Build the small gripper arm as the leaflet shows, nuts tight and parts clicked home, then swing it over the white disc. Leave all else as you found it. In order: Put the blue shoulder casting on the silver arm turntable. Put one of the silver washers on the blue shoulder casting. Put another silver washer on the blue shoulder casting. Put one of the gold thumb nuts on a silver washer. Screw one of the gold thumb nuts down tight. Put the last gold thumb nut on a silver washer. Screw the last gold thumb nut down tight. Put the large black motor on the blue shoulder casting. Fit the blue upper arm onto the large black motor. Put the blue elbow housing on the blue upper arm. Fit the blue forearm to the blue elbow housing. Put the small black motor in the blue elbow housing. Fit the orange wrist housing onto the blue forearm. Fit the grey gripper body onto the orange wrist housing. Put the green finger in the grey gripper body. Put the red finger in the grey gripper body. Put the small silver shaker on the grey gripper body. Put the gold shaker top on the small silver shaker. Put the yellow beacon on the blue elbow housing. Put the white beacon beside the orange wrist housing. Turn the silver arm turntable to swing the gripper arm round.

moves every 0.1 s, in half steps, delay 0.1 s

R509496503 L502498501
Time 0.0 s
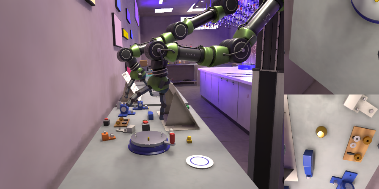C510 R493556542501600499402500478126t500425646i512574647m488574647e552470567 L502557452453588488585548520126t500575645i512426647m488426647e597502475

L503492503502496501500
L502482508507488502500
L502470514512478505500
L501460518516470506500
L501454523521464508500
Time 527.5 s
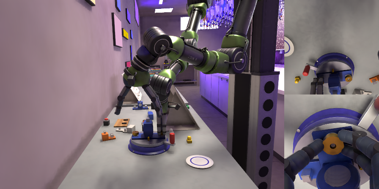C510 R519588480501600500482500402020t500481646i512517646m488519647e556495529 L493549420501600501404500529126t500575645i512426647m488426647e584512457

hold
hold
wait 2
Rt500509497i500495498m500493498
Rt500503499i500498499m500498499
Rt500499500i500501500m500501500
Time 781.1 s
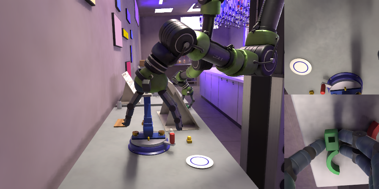C510 R584602647500600499400500506017t500484646i512517647m488517647e591516571 L504549389501600500404500528126t500575645i512426647m488426647e594511426

Rt500502499i500498499m500499499
Rt500513494i500491496m500492496
Rt500523488i500483492m500484493
Rt500529484i500477490m500479491
Rt500527485i500477489
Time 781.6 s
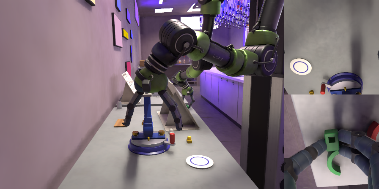C510 R584602647500600498400500506012t500487644i512516647m488516646e591516571 L504549389501600500404500528126t500575645i512426647m488426647e594511426

Rt500526486
Rm500478490
hold
R502496499
R500474500500498500500
R496450501500496500500
R478420509500490500500
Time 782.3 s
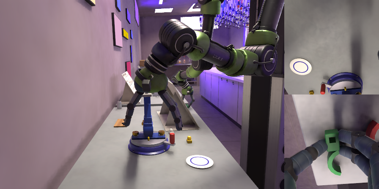C510 R584600647500600499400500505012t500487644i512516647m488516646e591516571 L504549389501600500404500528126t500575645i512426647m488426647e594511426

R456402520500480500500
R430398525498470501500
R414406528496462501500
R400416528496456501500
R393420526496454501500
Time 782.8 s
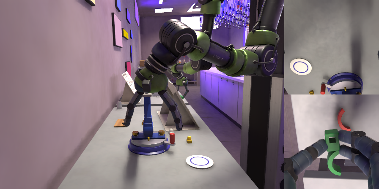C510 R570580652500600498401500484012t500487644i512516647m488516646e588516571 L504549389501600500404500528126t500575645i512426647m488426647e594511426

R389420519498452501500t500525487
R386416516498454501500
R387418507498452501500
R387422499498454499500
R388428483498452499500
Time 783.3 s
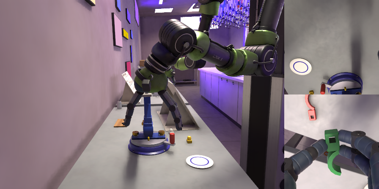C510 R549565655502600496410500455012t500487644i512515647m488515646e581514576 L504549389501600500404500528126t500575645i512426647m488426647e594511426

R390434468498452499500
R393436449498452501500
R397440435498452501500
R403446421498452501500
R409452413498454501500
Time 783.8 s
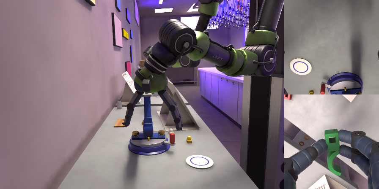C510 R524551645505600496433500426012t500487644i512515647m488515646e572512575 L504549389501600500404501528126t500575645i512426647m488426647e594511426

R414458403498454501500
R417460398498456501500
R423464391498456499500
R428466386498456499500
R433472380498456501500
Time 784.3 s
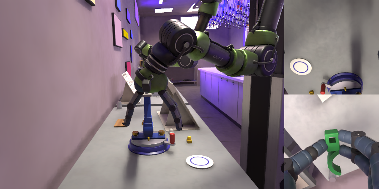C510 R506543624507600497460500408012t500487644i512515647m488515646e569512568 L504549389501600500404501528126t500575645i512426647m488426647e594511426

R436474377498456501500
R442478376498458501500
R446480376498458501500
R453482372498456501500
R457482371498456501500t500524488i500476488
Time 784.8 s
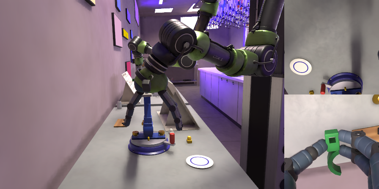C510 R494539599508600499490500401012t500487644i512515647m488515646e567513560 L504549389501600500404500528126t500575645i512426647m488426647e594511426

R463484369498456501500
R467486370498456501500
R470488367498456501500
R476488365496456501500
R480490364496458499500
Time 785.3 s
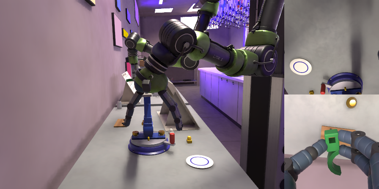C510 R486536572508600501521499402012t500487644i512515646m488515646e567513552 L504549389501600500404500528126t500575645i512426647m488426647e594511426

R484490365496458499500
R487490366498458501500
R489490367498458501500
R491492365496458501500
R491492361496460501500
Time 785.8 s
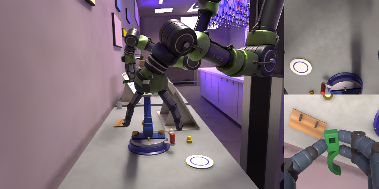C510 R483534544508600502549498413012t500487644i512515646m488515646e566513545 L504549389501600500404500528126t500575645i512426647m488426647e594511426

R495492359496460501500
R497490359498462499500
R498492363498462499500
R501490364496462499500
R505492365496462499500
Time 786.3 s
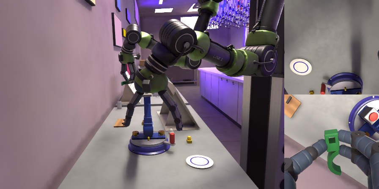C510 R481533515507600503571497430012t500487644i512515646m488515646e563511536 L504549389501600500404500528126t500575645i512426647m488426647e594511426

R508488366496464501500
R506488367496466501500
R504488367496466501500
R500488368496466499500
R498484367498468499500
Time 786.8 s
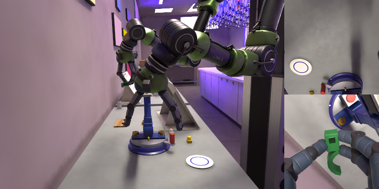C510 R482531487507600503586496450012t500487644i512515646m488515646e559506525 L504549389501600500404500528126t500575645i512426647m488426647e594511426

R498482367498468499500
R501480364496470499500
R505476365496470499500
R508472366496470501500
R515466368496470501500
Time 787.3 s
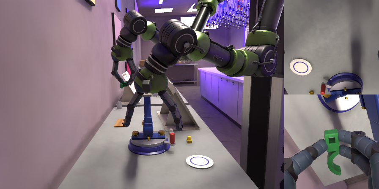C510 R481527459507600503595494470012t500487644i512515646m488515646e554497510 L504549389501600501404500528126t500575645i512426647m488426647e594511426

R519464369496470499500
R523460370496472499500
R531460374496472499500
R544462384496476499500
R558468403498478501500
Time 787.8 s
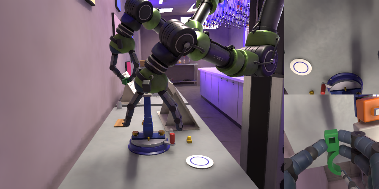C510 R486520432507600503599493490011t500487644i512515646m488515646e552485495 L504549388501600501404500528126t500575645i512426647m488426647e594511426

R566482436498486501500
R565494466498492501500
R547502490
hold
hold
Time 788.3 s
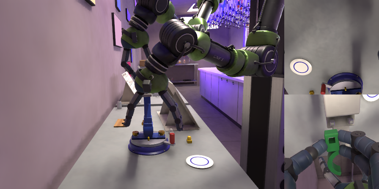C510 R497518423507600502600493497011t500487644i512515646m488515646e557485492 L504549389501600501404500528126t500575645i512426647m488426647e594511427

hold
hold
Rt500523489i500476488m500478490
hold
hold
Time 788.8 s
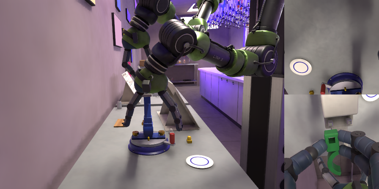C510 R497518423507600502600493496012t500486645i512515646m488515646e557485492 L504549388501600501404500528126t500575645i512426647m488426647e594511426

R502498508
hold
R502498506
hold
hold
R503500503
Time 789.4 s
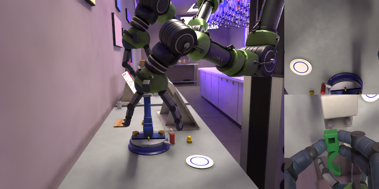C510 R497518423507600502600493496012t500486645i512515646m488515646e557485492 L504549389501600501404500528126t500575645i512426647m488426647e594511426

R504504505499500502500
R503508510
R503512510499500502500
R503514510499500502500
R503514510
R502512508499500502500
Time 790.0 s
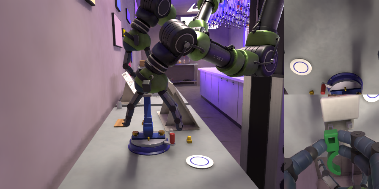C510 R497521424506600502600494496012t500486645i512515646m488515646e558488494 L504549389501600501404500528126t500575645i512426647m488426647e594511427

R504512505499500502500
R503514503
R503514503
R503510503
hold
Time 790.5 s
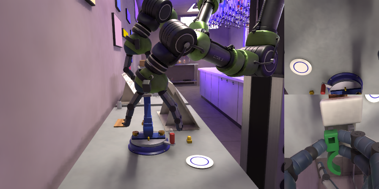C510 R497524425505600501600495496012t500486645i512515646m488515646e559489494 L504549389501600501404500528126t500575645i512426647m488426647e594511426

R501500504
hold
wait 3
R501500504
R501504502
R501508502
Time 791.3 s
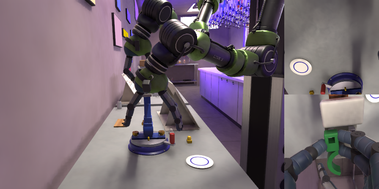C510 R497524425505600501600496496012t500486645i512515646m488515646e559489495 L504549389501600501404500528126t500575645i512426647m488426647e594511426

R501508502
R503508503
R503508503
R503510503
R503510503
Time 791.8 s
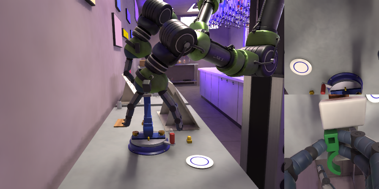C510 R497527425505600501600495496012t500486645i512515646m488515646e559489495 L504549389501600501404500528126t500575645i512426647m488426647e594511426

R503508503
R502508501
R503508503
R503508503
R504508505
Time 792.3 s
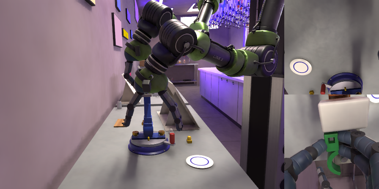C510 R497528425504600501600496496011t500486645i512514646m488515646e560490495 L504549389501600501404500528126t500575645i512426647m488426647e594511426

R504510505
R502510506
R502512506
R501498504500500500500
hold
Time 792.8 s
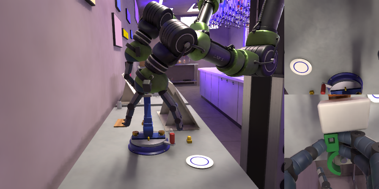C510 R497529425504600501600496497011t500486645i512514646m488515646e560490495 L504549389501600501404500528126t500575645i512426647m488426647e594511426

hold
hold
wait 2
R504498505
R503496503
hold
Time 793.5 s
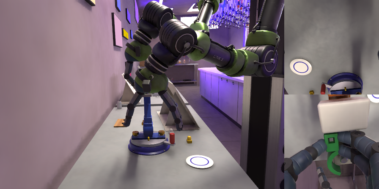C510 R497529425504600501600496496011t500486645i512514646m488515646e560490495 L504549389501600501404500528126t500575645i512426647m488426647e594511426

R501496504
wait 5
R501496504
R501494504
hold
hold
Rm500478489
hold
hold
hold
hold
Rt500512495i500488495m500488495
R501498502t500499500i500499500m500499500
Rt500499500i500501500m500501500
Rt500498500i500502500m500503500
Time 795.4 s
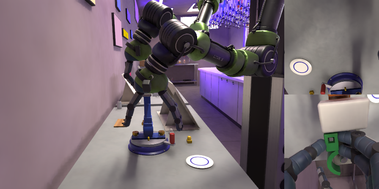C510 R497528425504600501600496497014t500484645i512516647m488516646e560490495 L504549389501600501404500528126t500575645i512426647m488426647e594511427

Rt500497500i500503500m500503500
hold
hold
Rt500498500
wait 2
R506488505t500499500i500501500m500501500
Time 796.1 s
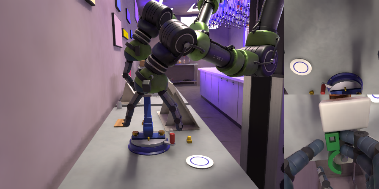C510 R497528425504600501600496496022t500480645i512519647m488519646e560490495 L504549389501600501404500528126t500575645i512426647m488426647e594511426

R507476502
R506460500
R500452500
R481452508
R458460521500502500500
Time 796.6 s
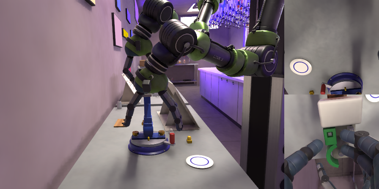C510 R497522425504600501600496497023t500480645i512520647m488520646e559488494 L504549389501600501404500528126t500575645i512426647m488426647e594511426

R433480547500506500500
R418500575500514500500
R426528593502526501500
R445552602502538501500
R465566605503546503500
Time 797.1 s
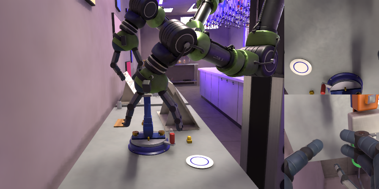C510 R485520434504600501599496490023t500479645i512520647m488520646e553488498 L504549389501600501404500528126t500575645i512426647m488426647e594511426

R474568606503550503500
R477568603503550503500
R476566601503550503500
R473566598503550503500
R473564596501552502500
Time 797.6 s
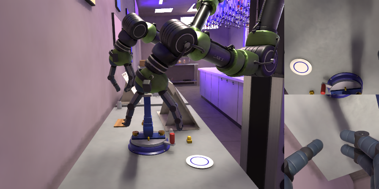C510 R478536457503600502589498454023t500479645i512520647m488520646e553496509 L504549389501600501404500528126t500575645i512426647m488426647e594511426

R472560594501552502500
R474556594501550502500
R474552594499550504500
R478552594499550504500
R482552593499552502500
